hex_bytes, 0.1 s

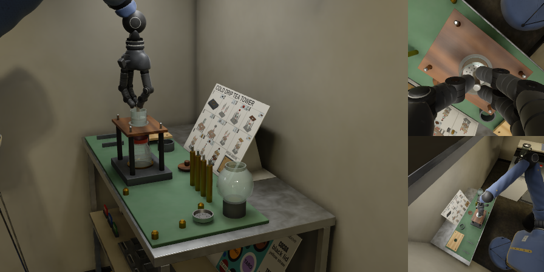R -225 373 1536, 0 100 -1, -85 0 53, 1, tips 0 -13 177, 15 8 177, -15 13 179. Base. Camera 643, 0 31 95, 100 -1 0

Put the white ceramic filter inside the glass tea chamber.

7FE7FE80E800800800FF8800800800800800800800800800800800800
